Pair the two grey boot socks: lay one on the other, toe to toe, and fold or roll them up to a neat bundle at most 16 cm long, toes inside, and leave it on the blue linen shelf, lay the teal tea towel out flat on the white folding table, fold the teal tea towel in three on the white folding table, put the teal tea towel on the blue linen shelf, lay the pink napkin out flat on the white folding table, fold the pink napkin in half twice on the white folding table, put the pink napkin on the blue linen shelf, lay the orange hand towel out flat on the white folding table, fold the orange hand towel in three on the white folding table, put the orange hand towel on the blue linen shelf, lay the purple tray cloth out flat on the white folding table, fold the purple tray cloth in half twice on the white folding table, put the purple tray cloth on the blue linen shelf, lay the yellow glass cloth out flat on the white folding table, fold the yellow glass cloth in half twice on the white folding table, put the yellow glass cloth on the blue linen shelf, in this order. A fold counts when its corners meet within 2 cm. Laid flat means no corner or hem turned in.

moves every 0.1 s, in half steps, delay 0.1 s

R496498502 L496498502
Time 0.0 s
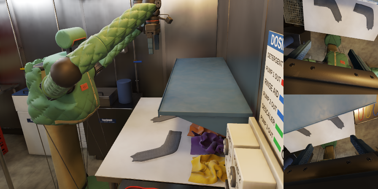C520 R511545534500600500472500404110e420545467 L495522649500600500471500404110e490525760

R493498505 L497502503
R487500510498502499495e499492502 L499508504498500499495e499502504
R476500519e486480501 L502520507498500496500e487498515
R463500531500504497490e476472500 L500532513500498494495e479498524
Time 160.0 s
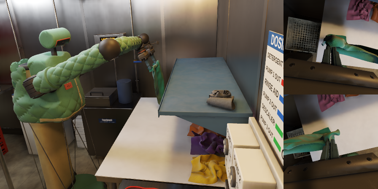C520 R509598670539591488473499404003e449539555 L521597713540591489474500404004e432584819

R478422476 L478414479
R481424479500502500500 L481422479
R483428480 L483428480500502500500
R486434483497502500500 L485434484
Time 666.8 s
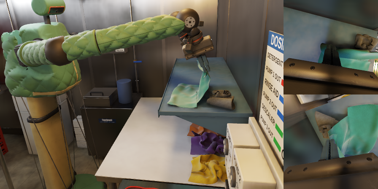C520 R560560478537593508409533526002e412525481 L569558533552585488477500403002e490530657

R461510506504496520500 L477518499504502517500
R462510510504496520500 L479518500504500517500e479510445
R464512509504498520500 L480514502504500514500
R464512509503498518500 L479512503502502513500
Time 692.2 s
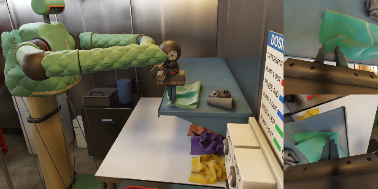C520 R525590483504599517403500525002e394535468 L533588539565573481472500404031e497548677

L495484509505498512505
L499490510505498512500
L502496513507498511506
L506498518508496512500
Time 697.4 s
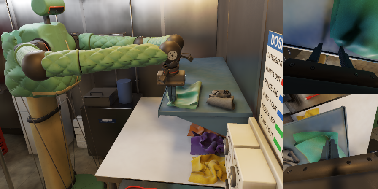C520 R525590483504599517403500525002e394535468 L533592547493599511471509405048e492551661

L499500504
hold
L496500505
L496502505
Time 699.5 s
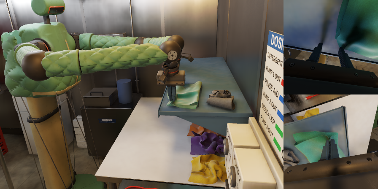C520 R525590483504599517403500525002e394535468 L534593551493599511471508405048e493552665

L504500520
L503500518
L501500517
L501500514
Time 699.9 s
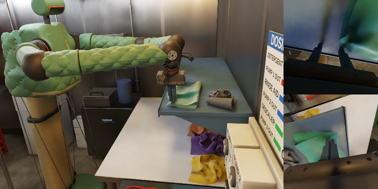C520 R525590483504599517403500525002e394535468 L535593554493599511471508405048e494553668

L501500511
hold
L498500506
hold
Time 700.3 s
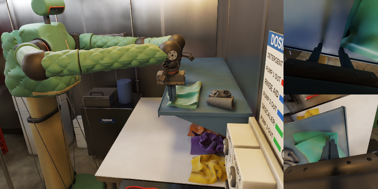C520 R525590483504599517403500525002e394535468 L536593556493599511471508405048e494553669

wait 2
L499500504
L500500506
L503500505
L506500505
L507500504
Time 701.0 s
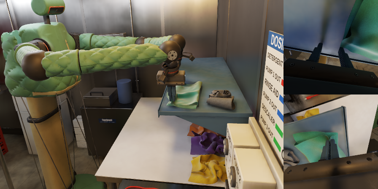C520 R525590483504599517403500525002e394535468 L537593556492599511471508405048e494553669

L509500505
L506502505
L503502505
hold
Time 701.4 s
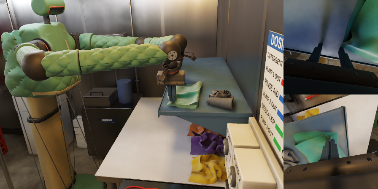C520 R525590483504599517403500525002e394535468 L539593556492599511471508405048e494553669

hold
L499498504
R499496504500500500514 L499496504501500498500
R499496504500500500506 L499492504
R497496503 L499488504
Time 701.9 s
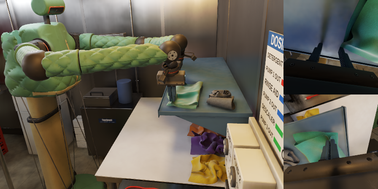C520 R525590483504599517403500525009e394535468 L539593556493599511471508405048e494553669

R497494503500500500494 L497486503
L496486502
L496486502498500499500
R497494503500500500515 L496486502
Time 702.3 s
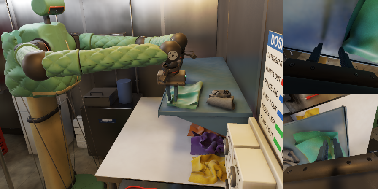C520 R525590483504598517403500525016e394535468 L539591556493599511471509405048e494551668

R497492503500500500504 L497486503497500497500
R499492502498500499506 L497488503494500498500
R499490504 L499486504493500496500
R499488504500500500495 L499484504494500495500
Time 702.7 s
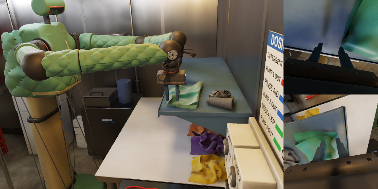C520 R525590483504599517403500525031e394535468 L539589556495599509471507405048e495551670

R499484504 L499482502494500492500
R497482503499500502506 L498482499494500492500
R499476502497500500500 L501480496494500492500
R500472500497500500506 L505478491492500491500
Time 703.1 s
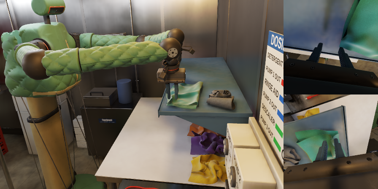C520 R525587483504599516403500525022e394534469 L539586556500600504471504404048e495550673

R503470500496500502500 L506478490492500488500
R506470500496500502500 L506478490492500488500
R506474502494500500500 L505480491494500492500
R506480500494500500505 L505480494495500493500
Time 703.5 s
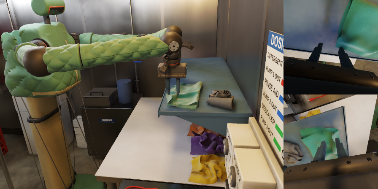C520 R527582482503599514403500525028e396532470 L541582553508600499471501404048e496548674

R508486499494498500500 L505482494e493486468
R511488496493494502504 L505484494498500496500
R515490497493490502500 L502484494
R518494497493486502504 L501484496500500497500
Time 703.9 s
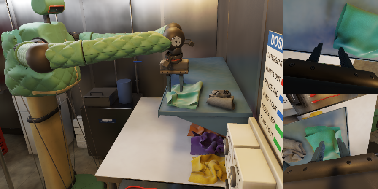C520 R529579481502600510403500523037e399529472 L543578551512599497471500404048e496545673

R524492497492484501500 L504482495
R525492495492482501503 L504486495500500497500
R522492495492484501500 L503488497
R520492498492486501500 L501488498498500499500
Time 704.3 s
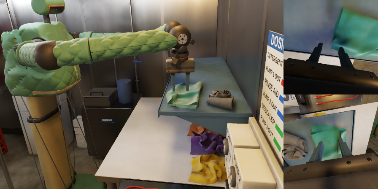C520 R534578479500600505401500512044e405528476 L544576549513599497471501404048e495543671

R514494499494488500500 L501490498
R510496501497492500500
hold
R500496503498498499504
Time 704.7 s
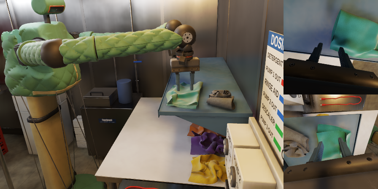C520 R538578478500600501400500503044e409527479 L545575548514599496471500404048e495543669

hold
hold
R497496503500502500497
hold
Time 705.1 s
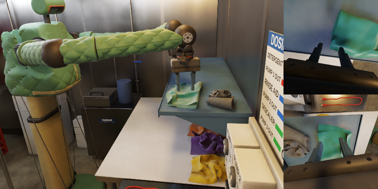C520 R538578478500600500400500502048e409527479 L545575548514599496471500404048e495543670

R497496503500500500507
hold
hold
L497496503
hold
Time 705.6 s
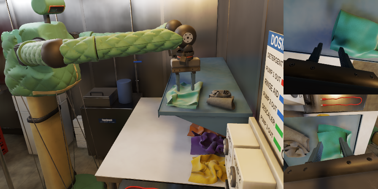C520 R538578478500600500400500503048e409527479 L545575548514599496472500404048e495543670

hold
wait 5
R499496504500496500500
R500496503500492500500
R502496501500486500500
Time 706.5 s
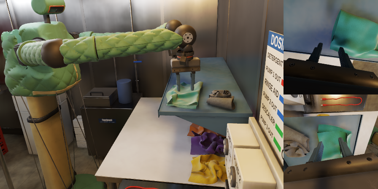C520 R539578478500600500400500501045e409527479 L545575548514599496471500404048e495543669

R504496501500482500500
R506498500498476499500
R508500499498472499500
R507502498500468500500
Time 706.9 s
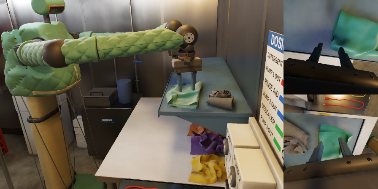C520 R540578477500600500401500488045e410527480 L545575548514599496471500404048e495543669

R508502497501466498500
R510502495500466497500
R510502495498468499500
R508500497500468500500
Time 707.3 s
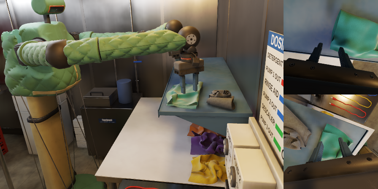C520 R543580476501600501407501463045e412528481 L545575548514599496472500404048e495543669

R507500501500470500500
R507500501500472500500
R508502499501470498500
R508506499500468497500
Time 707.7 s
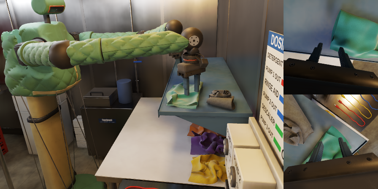C520 R545581475501600501418501443045e415529483 L545575548514599496471500404048e495543670

R507510498500468497500
R508510499500468500500
R508510499500468500500
R507510501501472498500
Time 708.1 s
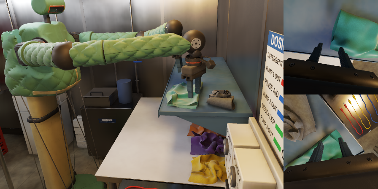C520 R547583474501600502434502425045e417531485 L545575548514599496472500404048e495543670

R506508500501476498500
R503504500500482500500
R499502502500490500500
R496498502498496499500
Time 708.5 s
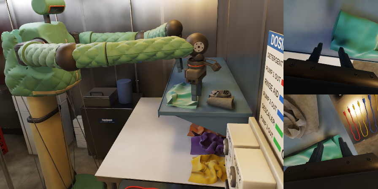C520 R549586473501600503449503414045e419533487 L545575548514599496471500404048e495543670

R496496502
R497496503500500500500 L497496503
R499496504
hold
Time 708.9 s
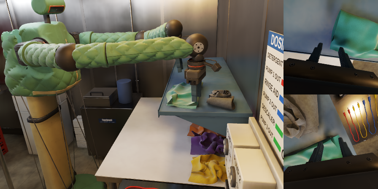C520 R549586473501600503451503413045e419533486 L545575548514599496471500404048e495543670

R497496503498500499496
R495496503498496496500
R490496502499492492489
R487496500499486486500
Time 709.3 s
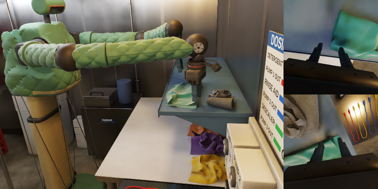C520 R549586473503600502452503413041e418533486 L545575548514599496471500404048e495543669

R486498498499484483496
R486500498499486483500
R490502499499490489500
R496504502500494494500
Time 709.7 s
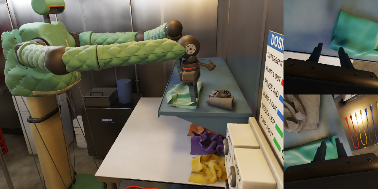C520 R547587472514599502462507408028e410534479 L545575548514599496471500404048e495543669

R500508506
R500512506
R497512503
R496508502
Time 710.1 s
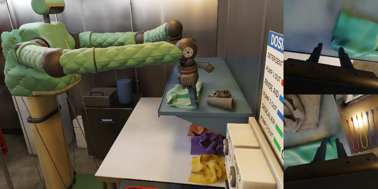C520 R547589472516599503464508407028e408536478 L545575548514599496472500404048e495543670

R496502502
hold
hold
hold
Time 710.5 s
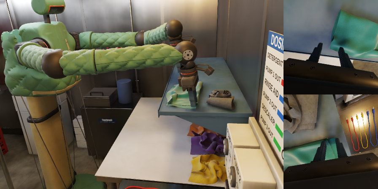C520 R546591471516599503464508407028e408537477 L545575548514599496471500404048e495543669

hold
R499498504
R497500503
R497500503
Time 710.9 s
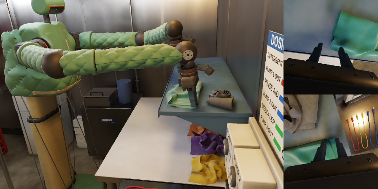C520 R547591472516599503464508407028e408537477 L545575548514599496471500404048e495543670

R497502503
hold
R499502504
R499502504
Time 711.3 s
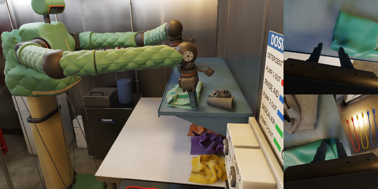C520 R546592471516599503464508407028e408537477 L545575548514599496471500404048e495543669

R499502504
R499500504500500500495
R499500507501500498500
R501502508504500498490
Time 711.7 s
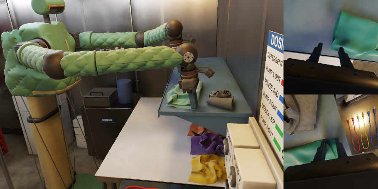C520 R547594472516599503464508407028e409538478 L545575548514599496471500404048e495543669

R501500508504498498500
R501500508504498498493
R501502508507500498500
R499502507508500497497
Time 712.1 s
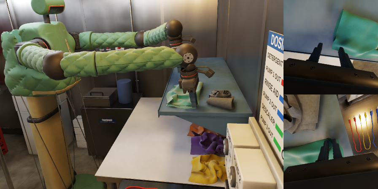C520 R547594473517598506465512407012e409539478 L545575548514599496471500404048e495543669

R498500509510498495500
R499500510508498497497
R501500508507500498500
R501500508504500498500
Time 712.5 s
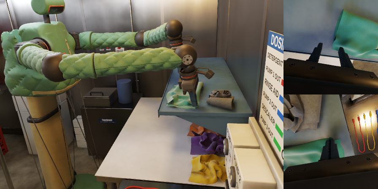C520 R548593474520597512466518408003e408540477 L545575548514599496472500404048e495543669

R499500507501500498495
hold
hold
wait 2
R497502503
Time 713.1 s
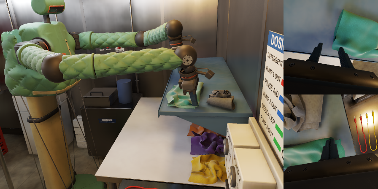C520 R548593474520597514467520408002e407541477 L545575548514599496471500404048e495543669

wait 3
R496498505500500500515
R497498503500500500508
R499496504
R499494504499500502503
R497492503
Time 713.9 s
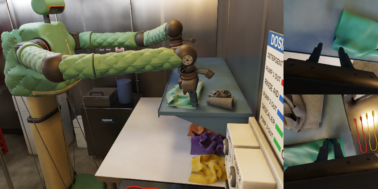C520 R548593475520597514467521408015e407541477 L545575548514599496471500404048e495543669

R499486502500500500505
R497484503
R496482505500500500504
R496480505498500499500
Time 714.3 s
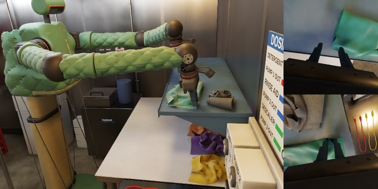C520 R548592474520597514467520408018e408540477 L545575548514599496471500404048e495543669

R499478504497500500504
R499480504496500502500
R497478503493502502504
R497478503492502503500
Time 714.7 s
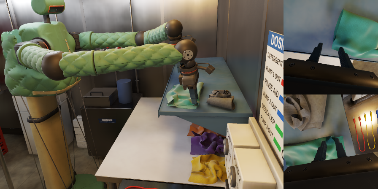C520 R548588475520597513467519408026e408538477 L545575548514599496471500404048e495543670

R496480505492502503506
R496482505492502506500
R496480502491504511506
R496480502490506515500
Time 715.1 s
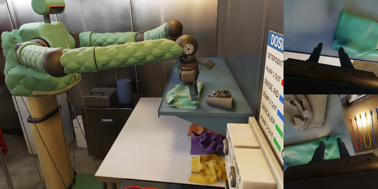C520 R548585474517598506464512407036e409535478 L545575548514599496472500404048e495543670

R494484500490508518503
R495486503493506515500
R495488503495504512500
R495492503
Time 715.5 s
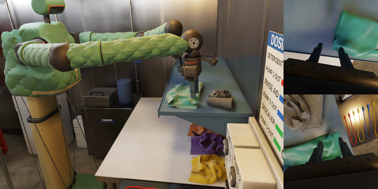C520 R547582474506600500459502409045e415531483 L545575548514599496471500404048e495543669

hold
hold
hold
hold
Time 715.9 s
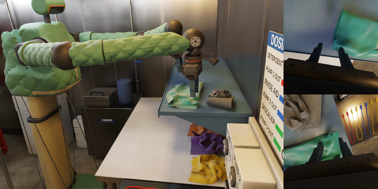C520 R547582474503600499459500409045e416531484 L545575548514599496471500404048e495543669

hold
R499498504
R499498504
hold
